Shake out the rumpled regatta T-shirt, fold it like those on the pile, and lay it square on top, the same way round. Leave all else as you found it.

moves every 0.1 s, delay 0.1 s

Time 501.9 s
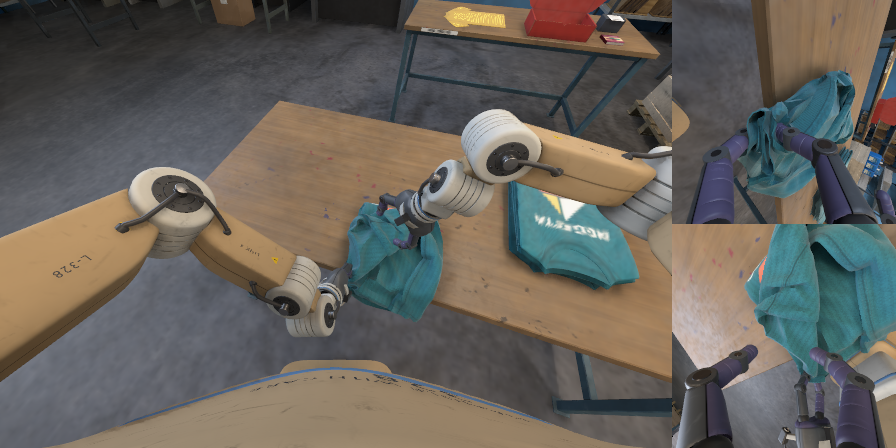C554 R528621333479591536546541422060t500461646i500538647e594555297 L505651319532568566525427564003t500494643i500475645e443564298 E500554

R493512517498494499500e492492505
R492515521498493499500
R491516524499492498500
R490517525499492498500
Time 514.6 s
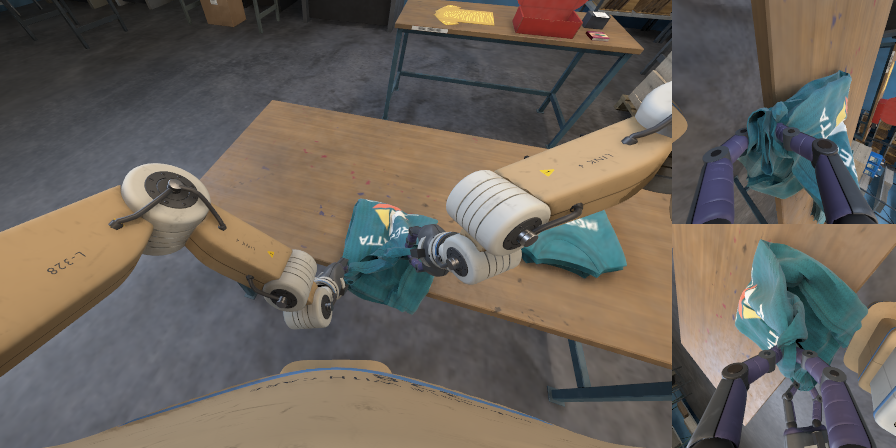C554 R538623321492585551513552416001t500493647i500510648e588539301 L502651323529569567522427565003t500494643i500475645e441563299 E500554

R490498516501497500500 L490498512500497500500 B487501483
R488498517500496500500 L488498513500496499500 B486502482
R487498518500496501500 L487499514500496499500 B486502481
R486498519500496501500 L487499515500496500500 B484502480
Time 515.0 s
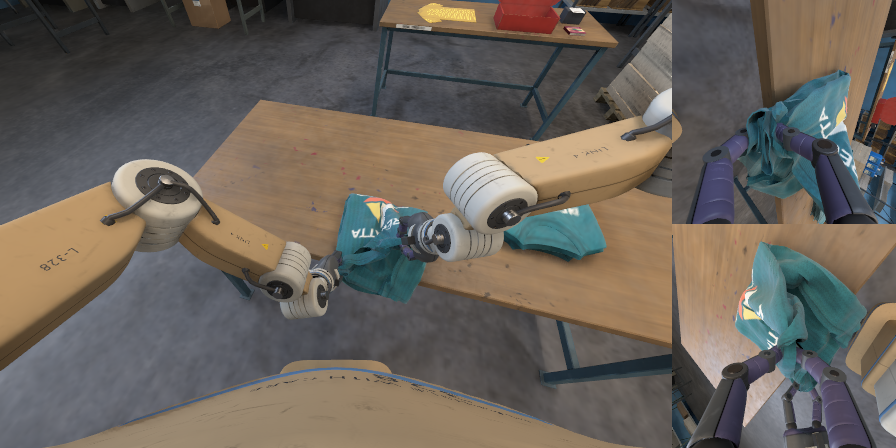C554 R534623329490585551518552416001t500493647i500510648e589540300 L498651329526568568519427566003t500494643i500475645e438562300 E500554

R486498520501496501500 L486499515500496500500 B483502478
R485498519501495500500 L485498515500495500500 B483502478
R484498520500495500500 L485498515500495500500 B483502478
R483498521500495500500 L484499516500496500500 B483502477
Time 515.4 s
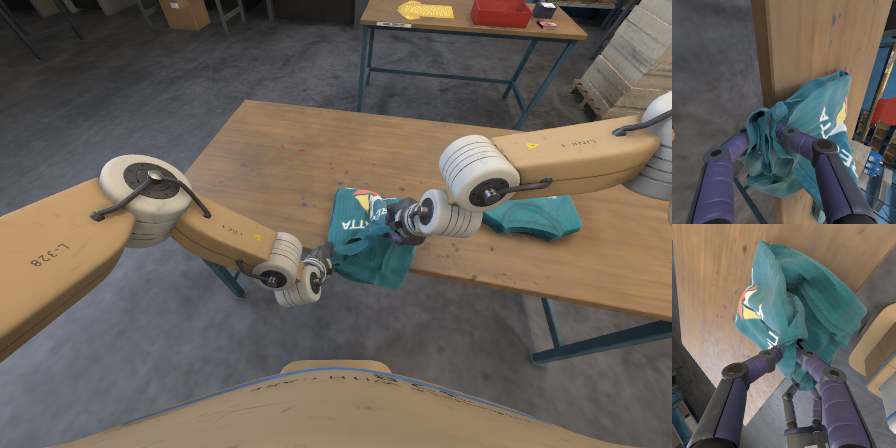C554 R528623337487585550523552418001t500493647i500510648e587541300 L492651336521568570515427567003t500494643i500475645e435561301 E500554

R483498521501496501500 L484498515501496500500 B483502477
R484498519501496501500 L484498514501495500500 B483502478
R484498518500496500500 L485499514500495500500 B483502478
R484498518500496500500 L485499513500496500500 B483502478
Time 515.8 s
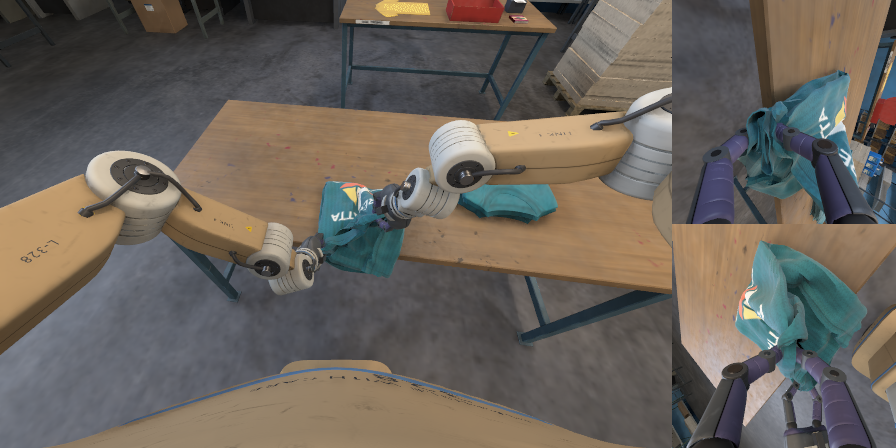C554 R521623346483585549528552419001t500493647i500510648e583541301 L485651342517568571510427567003t500494643i500475645e432560301 E500554

R483498517501496501500 L485498513500496500500 B484502479
R484498517501496501500 L484498512500496500500 B485502480
R485498516500496500500 L486498511500496500500 B486502481
R486498514500496500500 L486499510500497500500 B486502482
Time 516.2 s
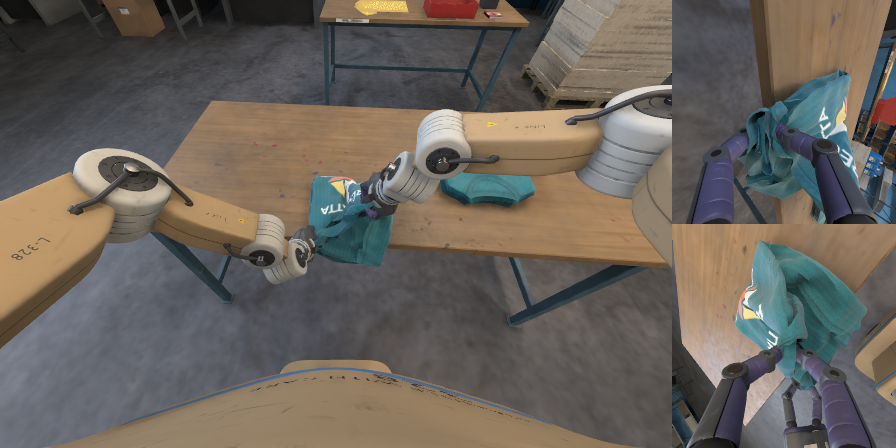C554 R515623354480585548532552421001t500493647i500510648e577542303 L479651348513568572507427568003t500494643i500475645e429559301 E500554

R487498512501497500500 L488499509500497500500e498497501 B487502484
R488498510501497500500 L489498508500497500500 B489501485
R489499510 L490498507501497500500 B490501487
R491499509500498501500 L491498506 B491501489
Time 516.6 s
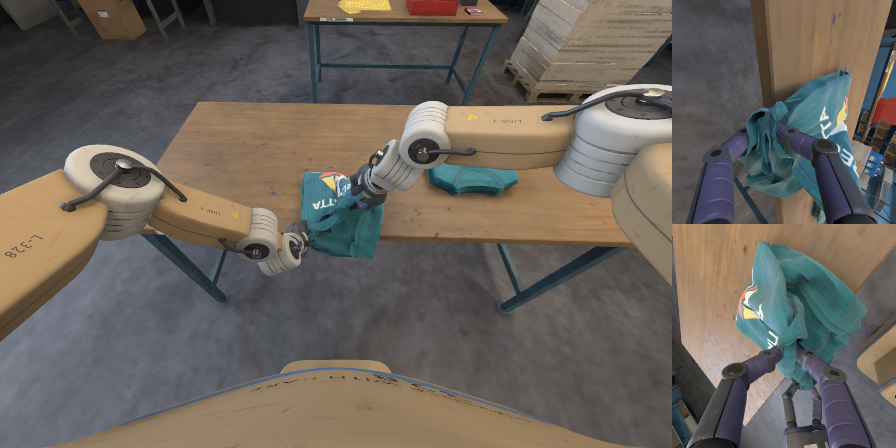C554 R509623360478585547537552423001t500493647i500510648e571542304 L474651352510568572503427568003t500494643i500475645e427558302 E500554

R492498506500498501500 L492499504500498500500 B493501490
R494498504 L494498503 B494501492
R496498503500499500500 L496499502 B495500494
R498498501 L497498501500499500500
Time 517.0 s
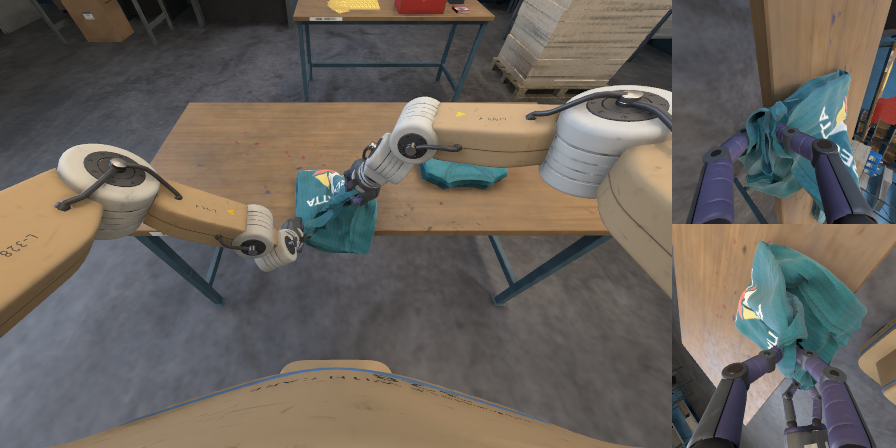C554 R506623363476585547538552424001t500493647i500510648e568542304 L471651354508568573502427568003t500494643i500475645e426558302 E500554

R499498500501500500500
hold
hold
hold
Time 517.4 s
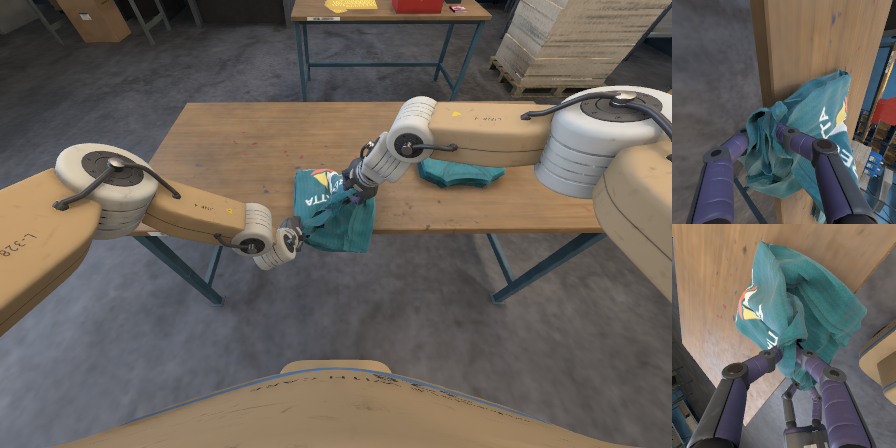C554 R506623363476585547538553424001t500493647i500510648e568542304 L471651355507568573501427569003t500494643i500475645e425558302 E500554

hold
hold
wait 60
R505501495501501501500
R510505491503502501500
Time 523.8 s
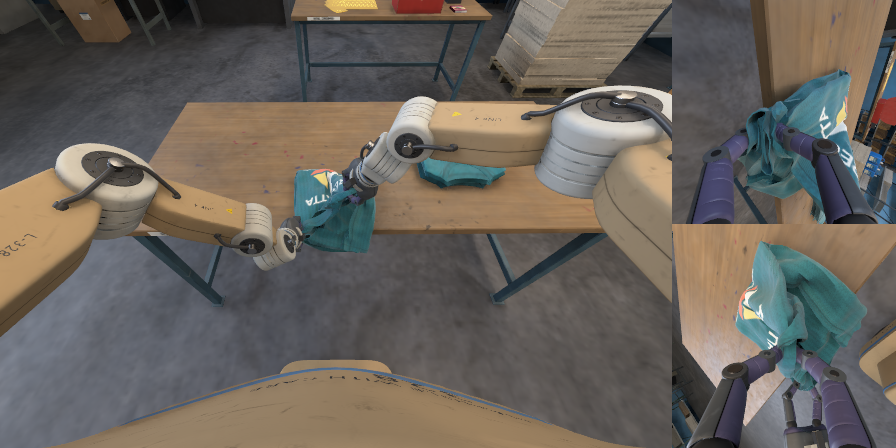C554 R506623363476585547538553424001t500493647i500511648e569543304 L471651355507568573501427568003t500494643i500475645e426558302 E500554

R515510488504504502500
R517514487504505502500
R518517487505505502500
R518518487505505502500
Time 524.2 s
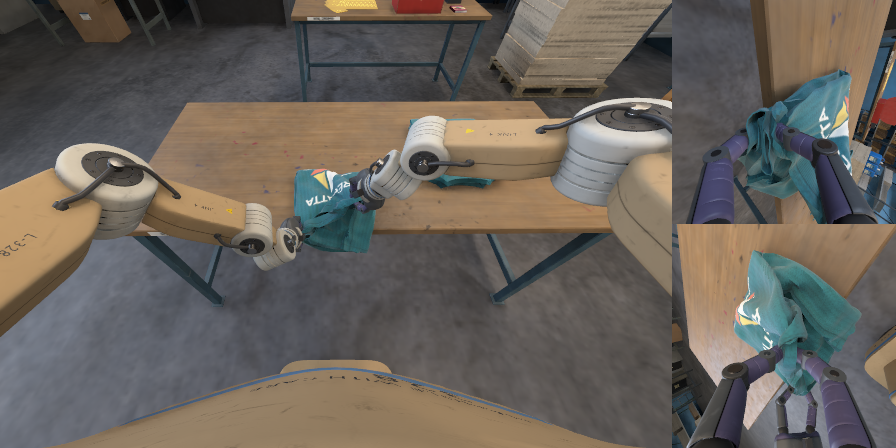C554 R512628359477582553532558425001t500493647i500511648e577547303 L471651355507568573501427568003t500494643i500475645e425558302 E500554

R516518489505505503500
R514519489505505503500
R514521489507505502500
R513521489507504502500
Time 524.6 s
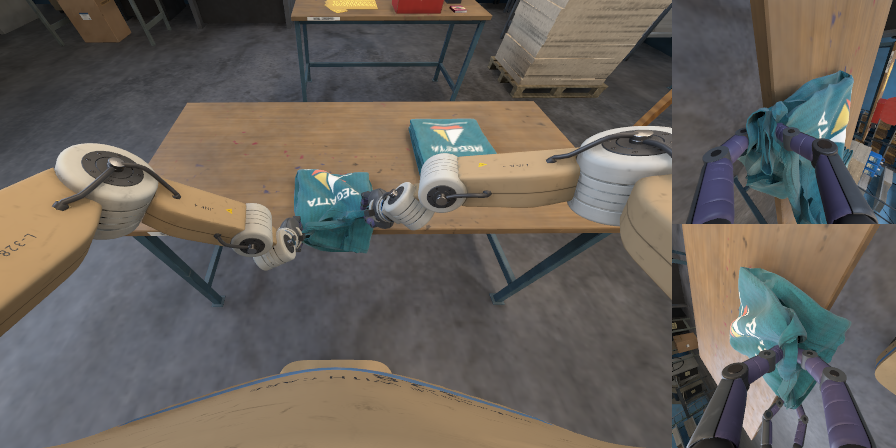C554 R518636355479577561525564428001t500493647i500510648e584554301 L471651355507568573501427569003t500494643i500475645e425558302 E500554

R512523489507504502500
R512523490507505502500
R509519491506504502500
R506514493505503502500
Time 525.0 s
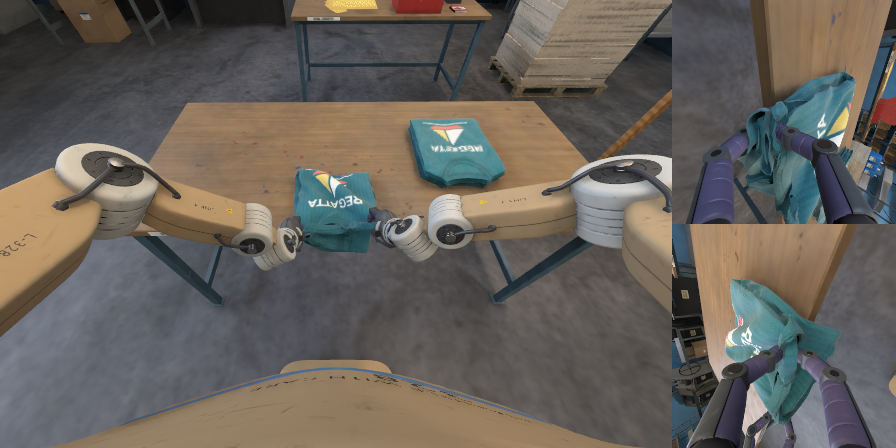C554 R523646352481570569519571433001t500493647i500510648e586562298 L471651355507568573501427569003t500494643i500475645e425558302 E500554

R503506496
hold
R500499499
hold
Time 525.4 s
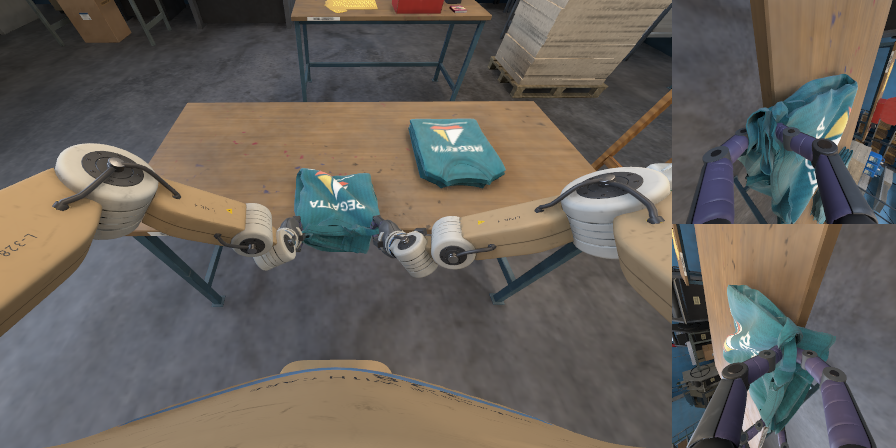C554 R525649351481567571517574435001t500493647i500510648e586563297 L471651355507568573501427568003t500494643i500475645e425558302 E500554

hold
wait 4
R498501498503499501500
R497504497505499502500
R497506495508498503500e496513495
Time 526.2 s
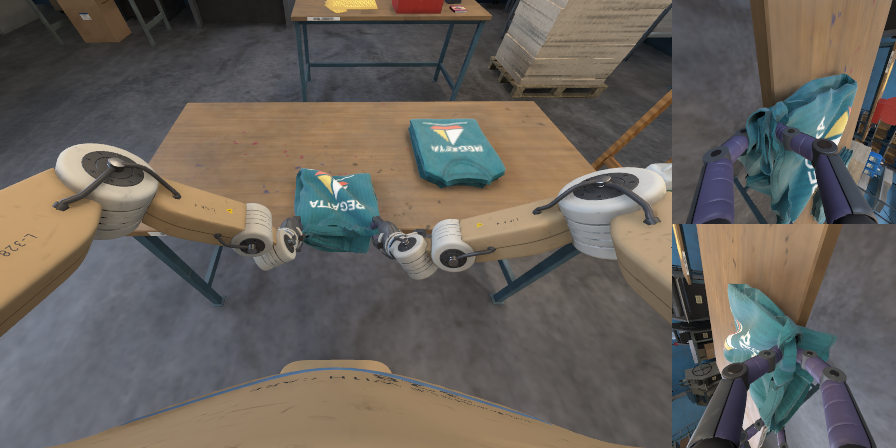C554 R524650351480565573516576437001t500493647i500510648e585564297 L471651355507568573501427568003t500494643i500475645e425558302 E500554

R498507494510497503500e497519492
R499508493512497504500e493523491
R499508493512497504500e490524490
R499508494512497504500e490528486
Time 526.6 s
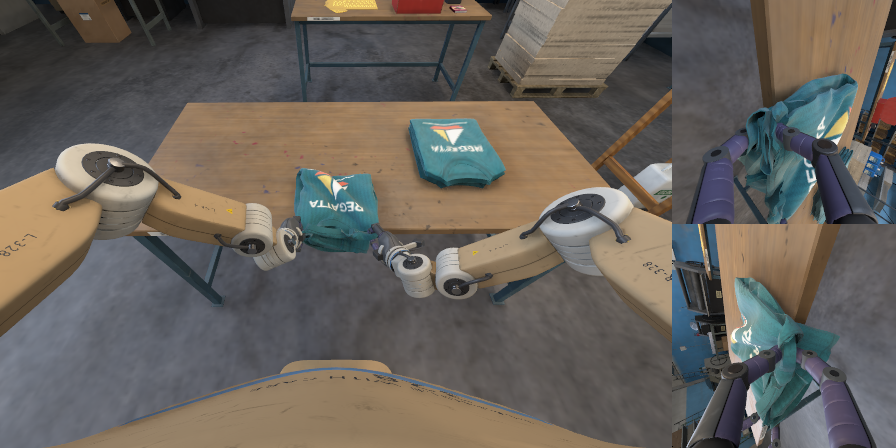C554 R523653349474553581515585449000t500493647i500510648e582572294 L471651355507568573501427568003t500494643i500475645e425558302 E500554

R498508494512497504500e490531482
R498507495511498503500e491528482
R498504495508498503500t500528483e492521486
R500502497505499502500i500462476
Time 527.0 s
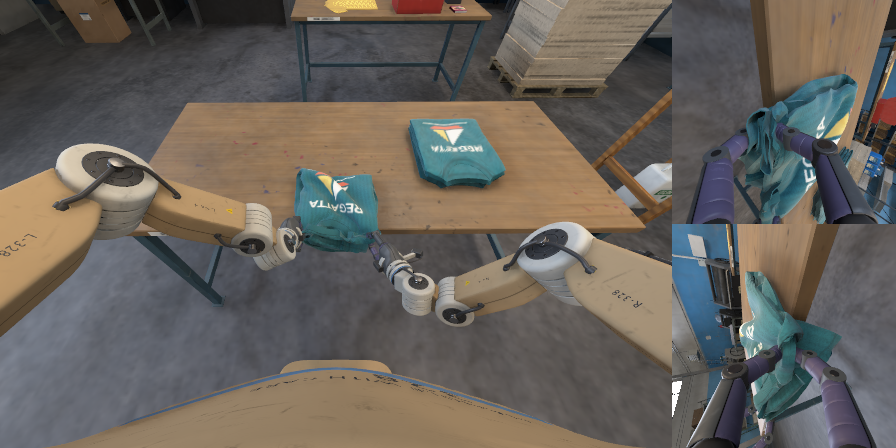C554 R522656348469540586513592462000t500493647i500510647e579583288 L471651355507568573501427569003t500494643i500475645e425558302 E500554

R500500498
hold
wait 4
R501499499
hold
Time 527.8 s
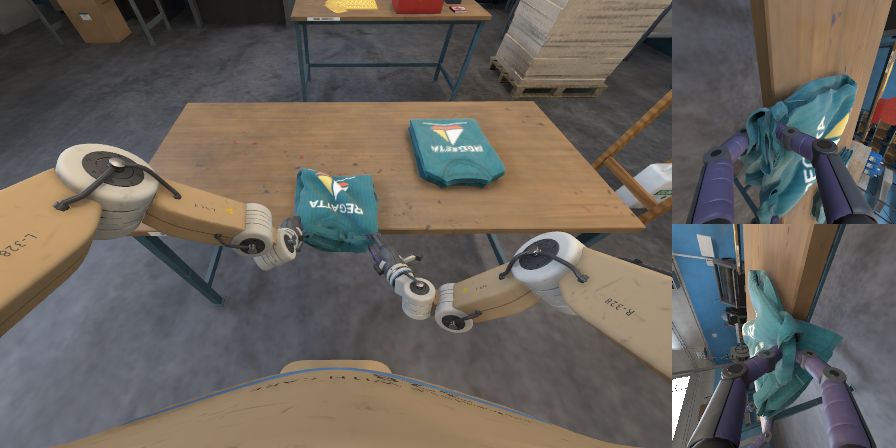C554 R522656348468538587512593464000t500493647i500510647e578584287 L471651355507568573501427568003t500494643i500475645e425558302 E500554

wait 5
Rt500524485i500466479
Rt500508494i500484491
Rt500488498i500507498
Rt500482499i500516500
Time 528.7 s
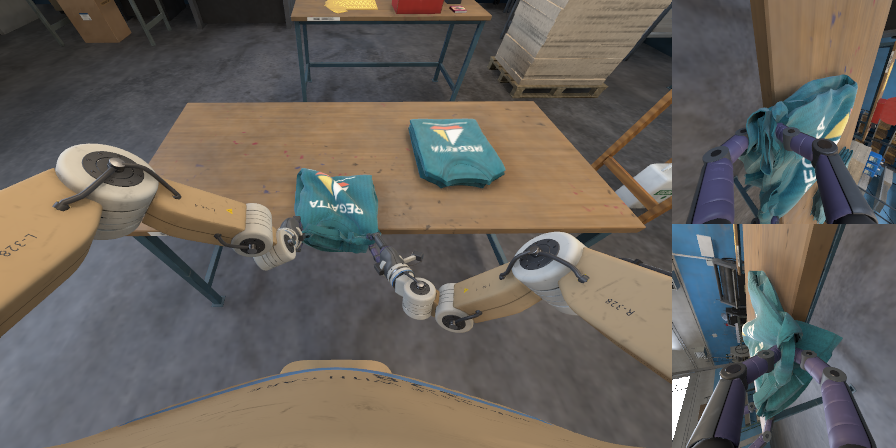C554 R522657348468538587512593464002t500490646i500509646e579584287 L471651355507568573501427568003t500494643i500475645e425558302 E500554

Rt500481500i500519501
Rt500489500i500514501
Rt500497500i500505500
Rt500501500
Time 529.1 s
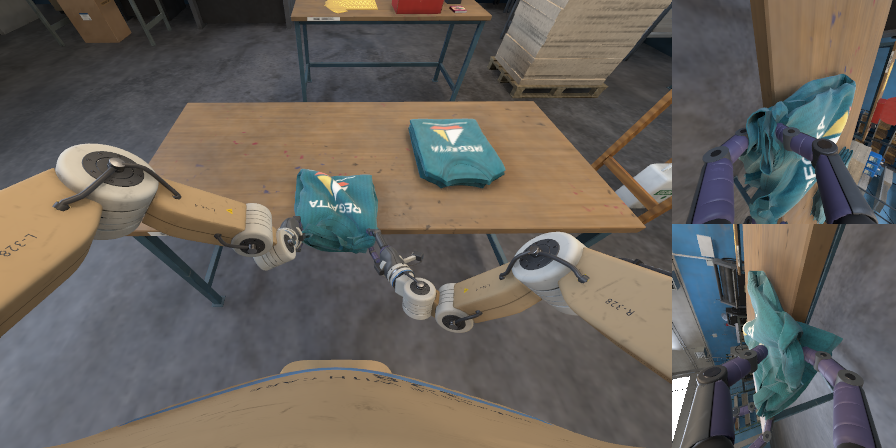C554 R522657348468538587512593464036t500473646i500526646e579584287 L471651355507568573501427568003t500494643i500475645e425558302 E500554

hold
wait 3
R502498497
R506497495501500500500
R512497493502500500500e511505493
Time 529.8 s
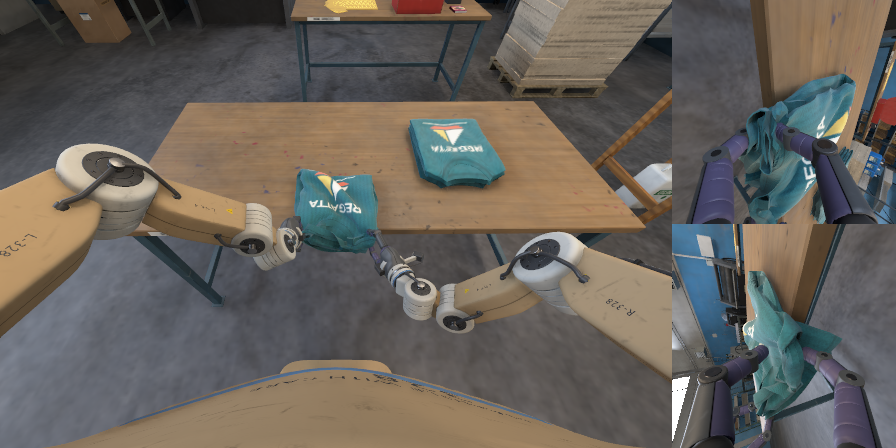C554 R524656347468538587512593464036t500474646i500526646e579584286 L471651355507568573501427568003t500494643i500475645e425558302 E500554

R518498491503500501500e516509488
R522498492504500502500e518510486
R523498495504500501500e516509486
R522499499505500502500e513510484
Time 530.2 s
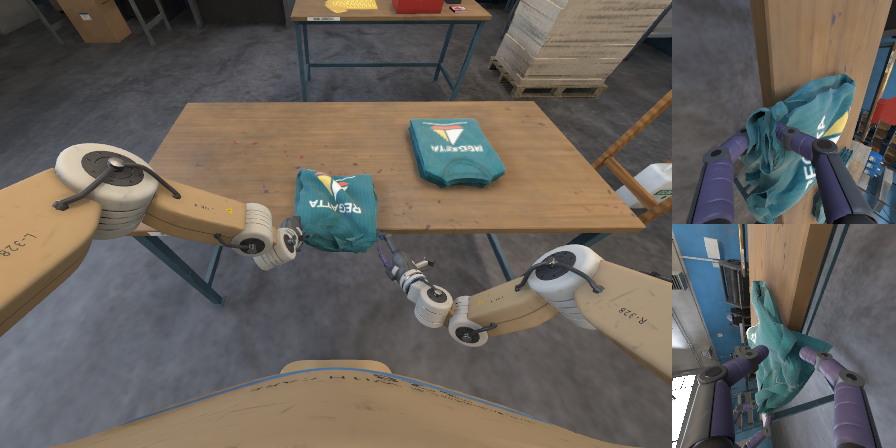C554 R532656344468533589511594468036t500474646i500526646e586587281 L471650355507568573501427568003t500494643i500475645e425558302 E500554

R522500501507500503500e508514481
R520502501508500503500e503516480
R515503502507500502500e499514484
R510502502e497512489
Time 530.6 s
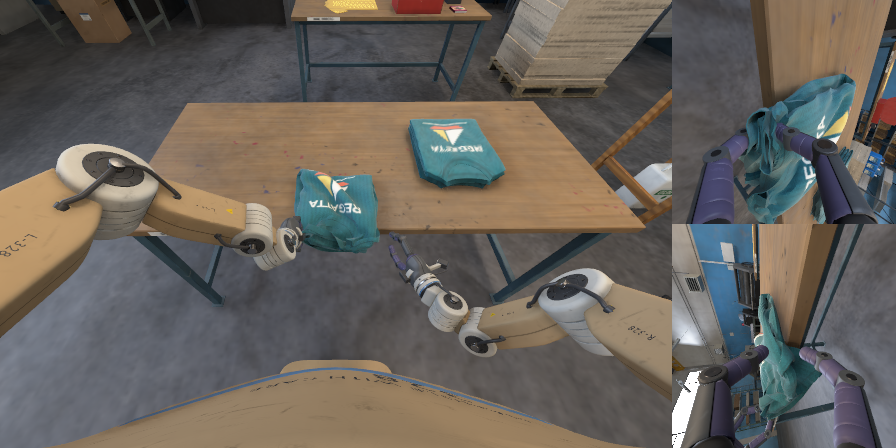C554 R540657346467524591507597477036t500474646i500526646e588593274 L471651355507568573501427568003t500494643i500475645e425558302 E500554

hold
R501498499501500500500
hold
R499499499
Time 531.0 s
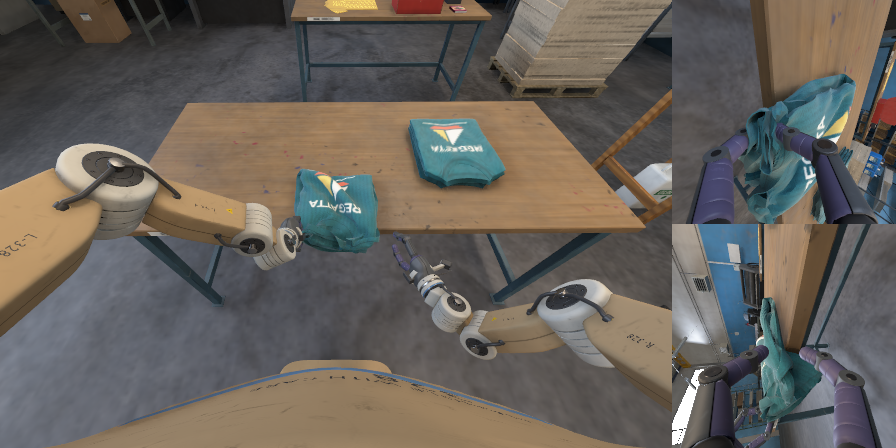C554 R541657346466522592507598479036t500474646i500526646e588594272 L471651355507568573501427568003t500494643i500475645e425558302 E500554

hold
hold
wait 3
Re502501497
Re505504491
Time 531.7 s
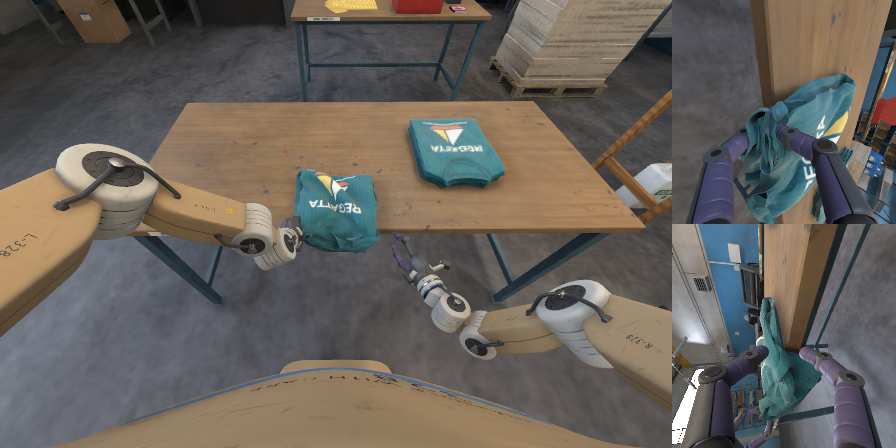C554 R541657346466522592507598479036t500474646i500526646e588594272 L471651355507568573501427568003t500494643i500475645e425558302 E500554

Re507507486
Re507508483
Re507508483
Re505508482
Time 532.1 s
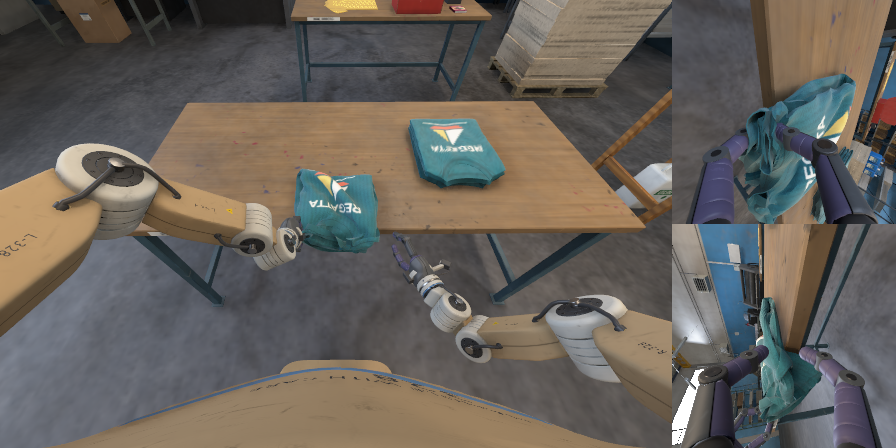C554 R541657346467522592507598479036t500474646i500526646e591597265 L471651355507568573501427568003t500494643i500475645e425558302 E500554

R500498498500500500500e504508482
Re502508482
R500499499e500508481
Re498508481
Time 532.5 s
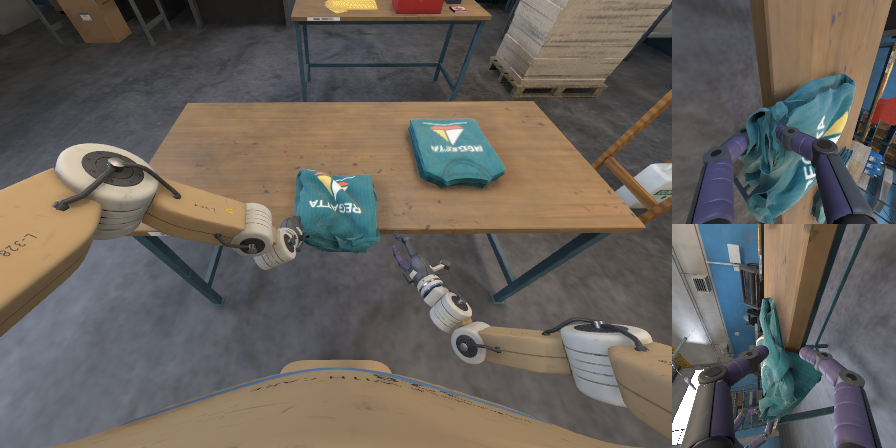C554 R541657346467522592507598479036t500474646i500526646e593601257 L471651355507568573501427568003t500494643i500475645e425558302 E500554

R499498499e497508481
Re496508482
Re494508482
R500500500t500490500i500510500e492507486
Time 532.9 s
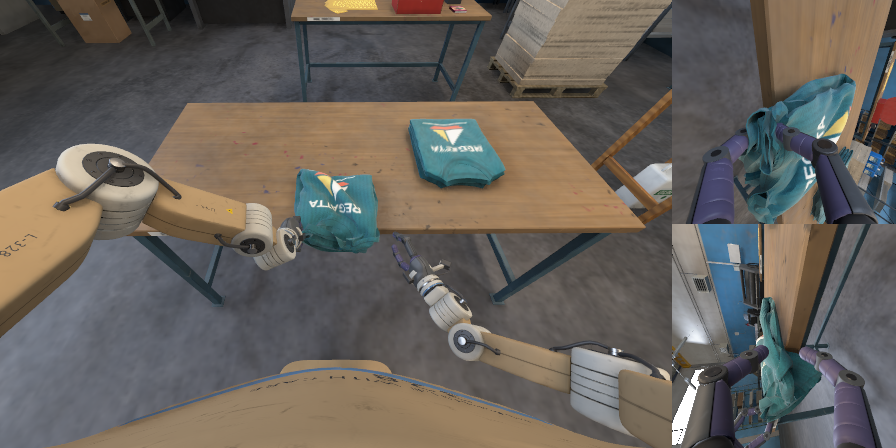C554 R541657346467522592507598479036t500474646i500526646e591604249 L471651355507568573501427569003t500494643i500475645e425558302 E500554

R500504500501500500500t500478500i500522500
R500506501502500501500t500468500i500532500
R500503501t500464500i500537500
R499502500t500476500i500525500
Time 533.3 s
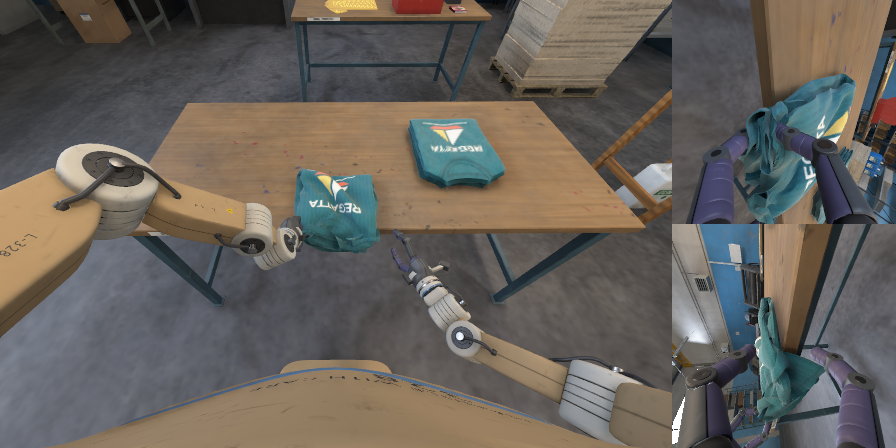C554 R541659347466520592506598481086t500448647i500550647e588605248 L471651355507568573501427568003t500494643i500475645e425558302 E500554

R497507501502501500500t500487500i500516499
R495512502503501501500t500494500i500507499
R494510504503500502500t500496499
R493506504503500501500t500497499i500501500
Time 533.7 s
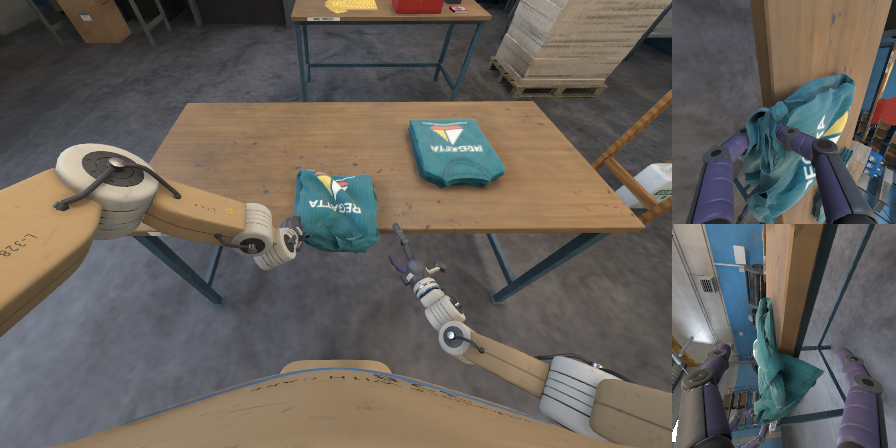C554 R540663347467517593505599484126t500427647i500573647e579607250 L471651355507568573501427568003t500494643i500475645e425558302 E500554

R492502504t500500499
R490501504
R488500506t500501500
R486499507
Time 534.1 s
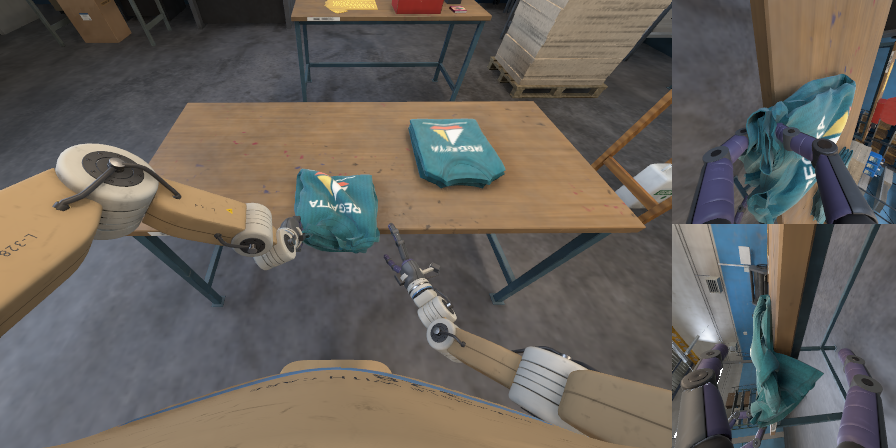C554 R536665350467515593504599486126t500427645i500573647e572607253 L471651355507568573501427568003t500494643i500475645e425558302 E500554

R486498506
R486498504
R485497503
R485497502
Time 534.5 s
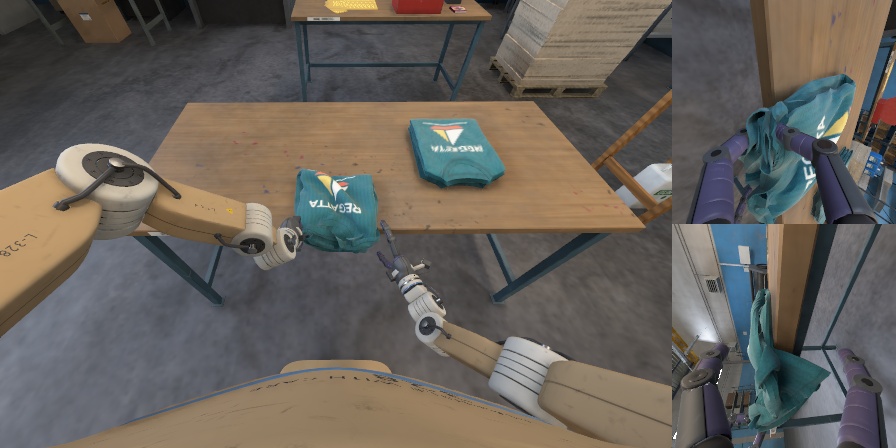C554 R531665352467515593504599486126t500427646i500573647e565606256 L471651355507568573501427568003t500494643i500475645e425558302 E500554

R485498501
R486498501
R486497501
R486497500
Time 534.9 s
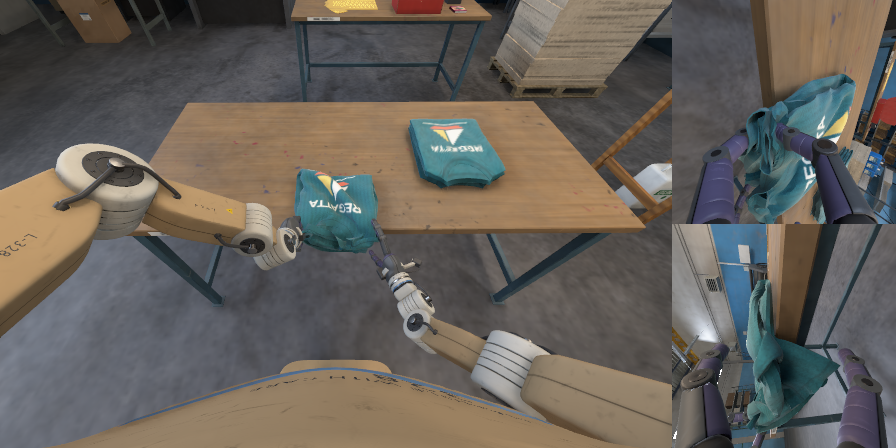C554 R525664353467515593504599486126t500427646i500573647e559605258 L471651355507568573501427568003t500494643i500475645e426558302 E500554

R486497499
R487497498
R490498498
R493498498
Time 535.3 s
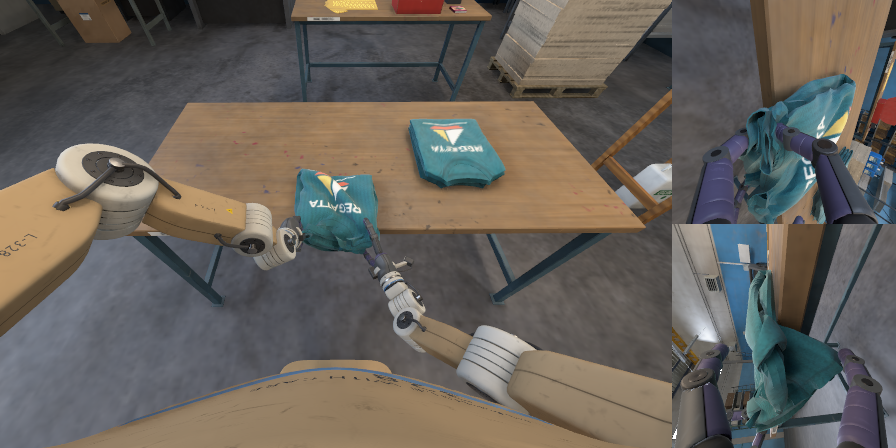C554 R519664353467515593504599486126t500427646i500573647e554604259 L471651355507568573501427568003t500494643i500475645e426558302 E500554

hold
hold
hold
hold
hold
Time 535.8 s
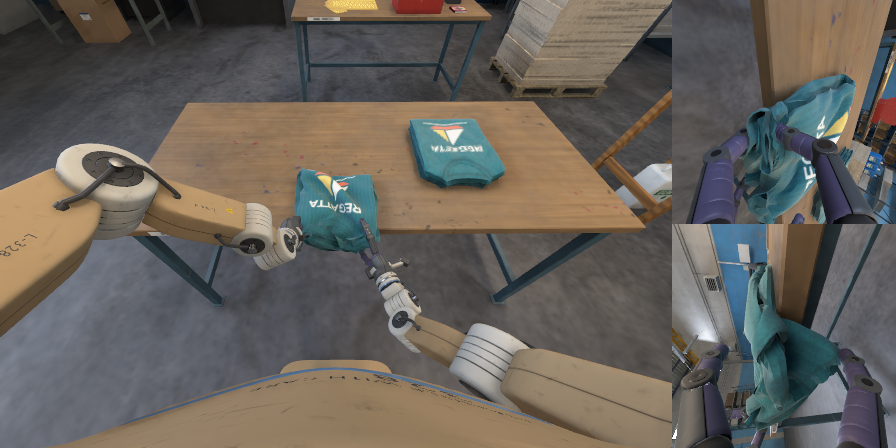C554 R518664353467515593504599486126t500427646i500573647e553604259 L471651355507568573501427568003t500494643i500475645e426558302 E500554

R501497499
hold
hold
hold
R500496499t500506500i500495500
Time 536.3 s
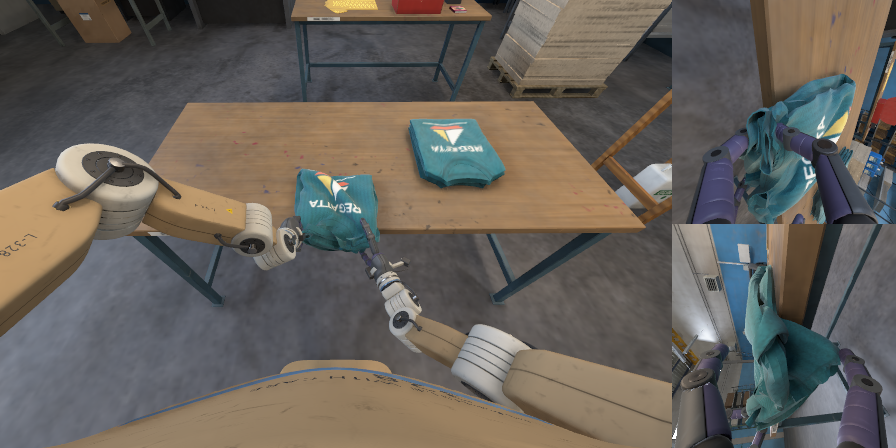C554 R518664353467515593504599486126t500427646i500573647e554604259 L471651355507568573501427568003t500494643i500475645e426558302 E500554

R500493499
R500491498t500505500i500496500
R499491497t500503500i500496499
R498492497t500503500i500496500
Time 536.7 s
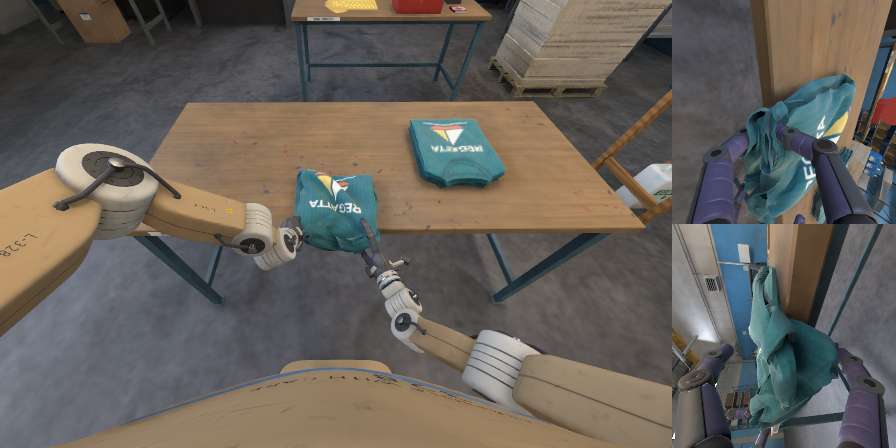C554 R518662353467515593504599485117t500433646i500567647e559606257 L471651355507568573501427568003t500494643i500475645e425558302 E500554

R498492497t500503500i500496500
R500492498t500503500i500495500
R500494498t500503500i500495500
R500496498t500503500i500495500
